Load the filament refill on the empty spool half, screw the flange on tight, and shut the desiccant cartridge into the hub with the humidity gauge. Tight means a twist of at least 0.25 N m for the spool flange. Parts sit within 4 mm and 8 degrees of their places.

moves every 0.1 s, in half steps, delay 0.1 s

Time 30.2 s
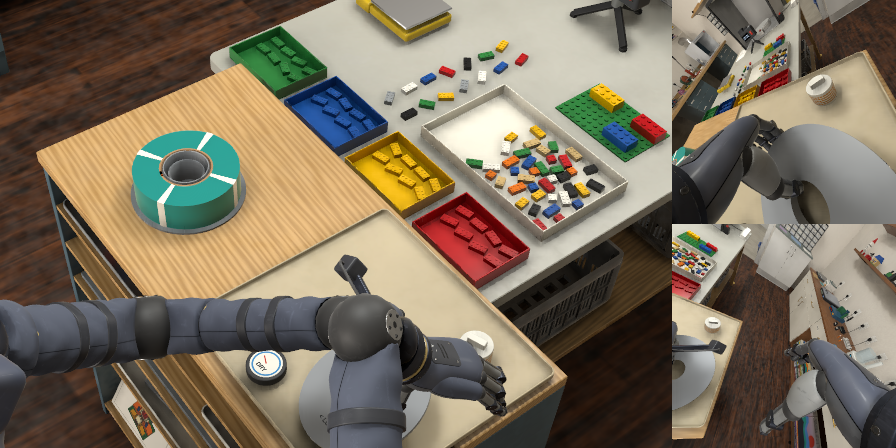C548 R531761416500600500595500530096t515488623i521606624m504606625r487607622l472604602e503740332 L519825476500600500454500411058t516495625i521422625m504422625r488419621l473418609e436807475

L500508500
L500514500
L503518500
L502522499
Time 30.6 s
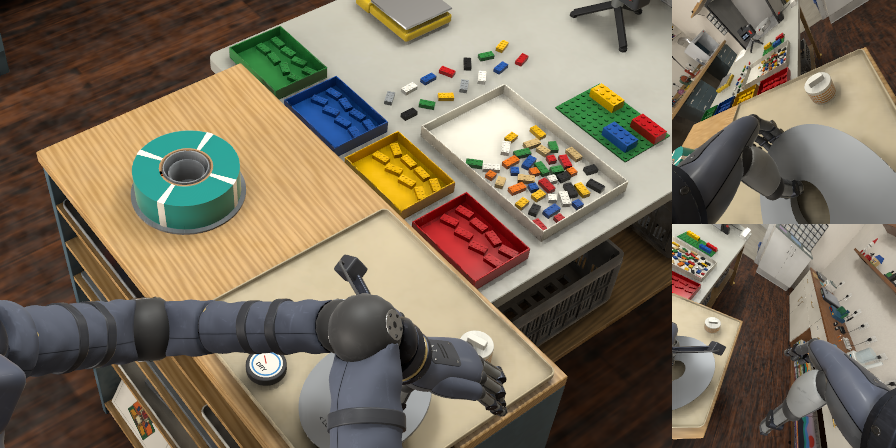C548 R531761416500600500595500530096t515488623i521606624m504606625r487607622l472604602e503740332 L520828476500600500454500411058t515495625i521422625m504422625r488419621l473418609e435808475

L499522498
L497516500t503463491i499525496m500508499r500506500l500501500
L498512501t503471495i499519497m500506499r500505500
Lt501490500i500506500m500502500r500502500
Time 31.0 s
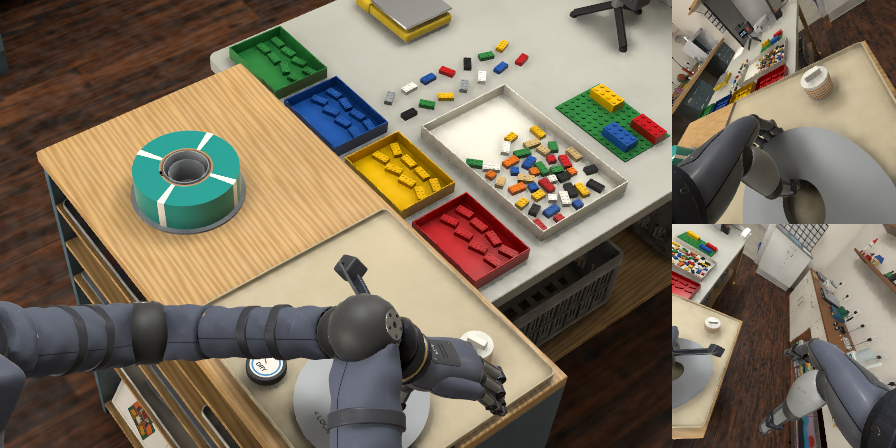C548 R531761416500600500595500530096t515488623i521606624m504606625r487607622l472604602e503740332 L520831476500600499454499411052t512491624i522420624m504427624r488423621l473418609e434809474

Lt500500501i500498501m500498500r500499499l500498500
L499504498t500501501i500496501m500496500r500497499l500497500
Lt500502500i500497500m500495500r500496500l501498500
Lt500503500i500497500m500495500r500495500l500495500
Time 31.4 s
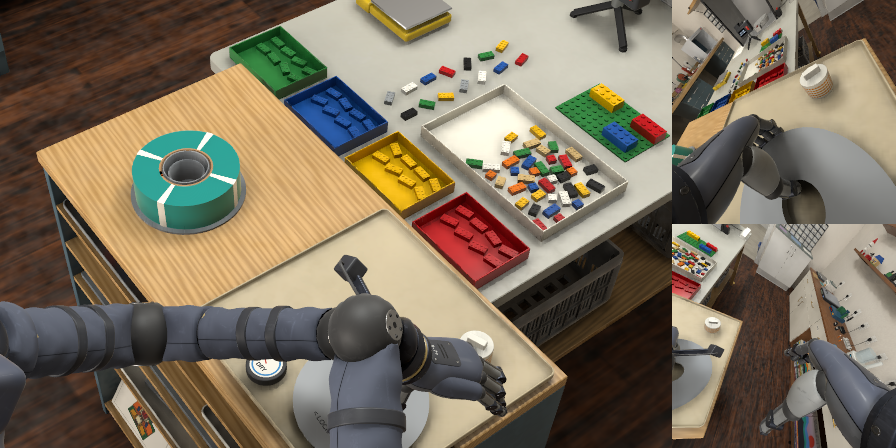C548 R531761416500600500595500530096t515488623i521606624m504606625r487607622l472604602e503740332 L519832476499600499454499411059t511494625i522416625m504425624r488422621l473416609e434810474

Lt502512500i500487500m500482501r500484500l500488497
L500498500502500499500t503513499i499485500m500480501r500484500l499487496
Lt503507499i499490500m500484500r500488500
Lt501500500m500493500r500493500l500496498
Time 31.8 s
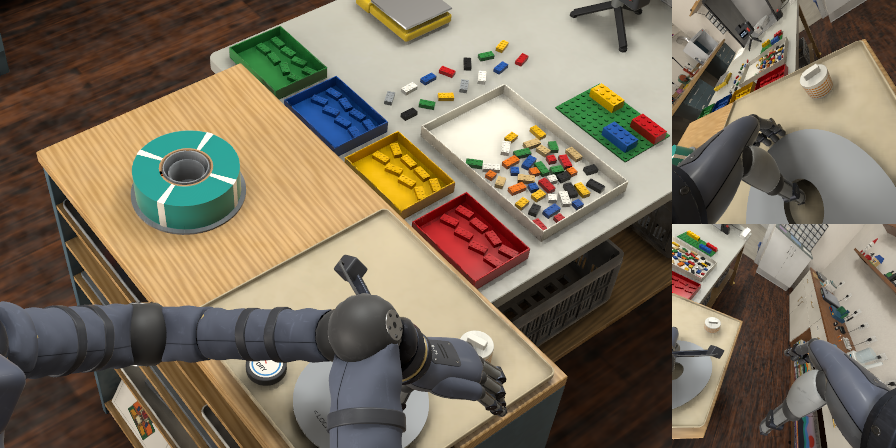C548 R531761416500600500595500530096t515488623i521606624m504606625r487607622l472604602e503740332 L519832476500600500454500411088t514507625i521402625m504405625r488405621l472403606e434810474

Lt501499500l500498499
hold
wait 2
L501500502500500497500t500499500r500501500l500499500
L500502503500500493500t500495501i500503501m500501500
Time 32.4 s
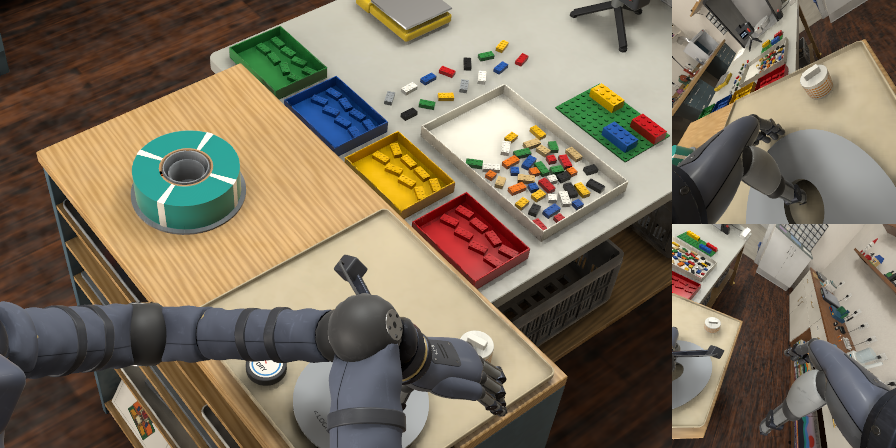C548 R531761416500600500595500530096t515488623i521606624m504606625r487607622l472604602e503740332 L519832476500600500454500411090t515506624i521401625m504401625r488400621l472401605e434810474

L497502502500500490500t500498500i500502500r500502500l500501500
L495502504500500490500t500495501i500502500m500501500
L498500504501500492500t500501499m500501500l500499500
L498502504502500493500t500497500m500502500l500500501
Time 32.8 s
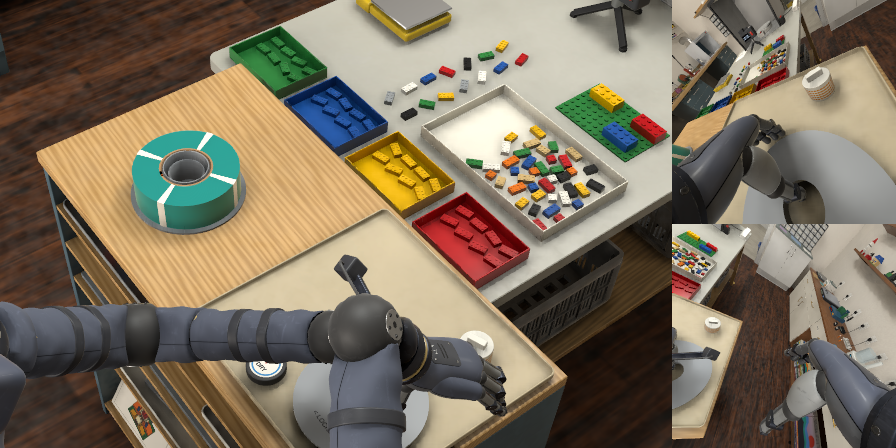C548 R531761416500600500595500530096t515488623i521606624m504606625r487607622l472604602e503740332 L519832477506600500454503411084t515502625i521403626m504402625r488402621l472402605e431812475

L498500501501500494500t500503500i500499500m500500499
L498500501t500502500m500501500
Lm500499500
hold
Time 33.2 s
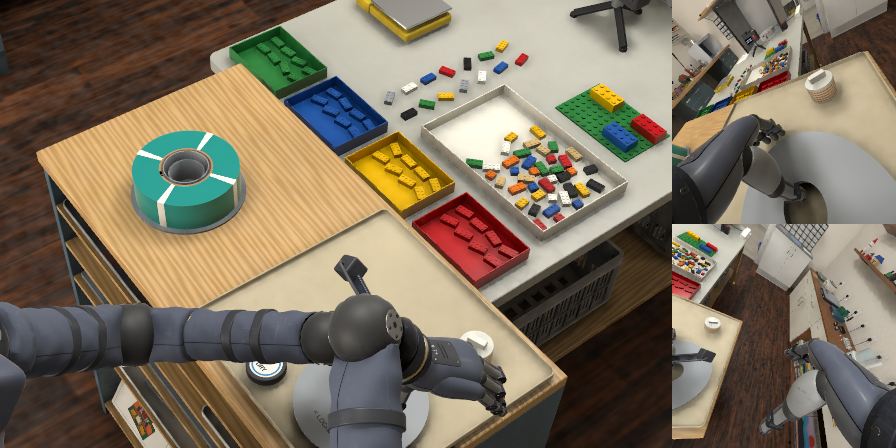C548 R531761416500600500595500530096t515488623i521606624m504606625r487607622l472604602e503740332 L519832478510599501454505411085t515503625i521403626m504403625r488402621l472404606e429813476

hold
Lt500499500m500501500r500501500l500499500
L500500500t500494501i500502500m500502500
Lt500499500i501500500m500501500
Lt500496500i500502500m500502500
Lt500499499i500504500m500505500r500506500l500502501
Lt500498499m500505500
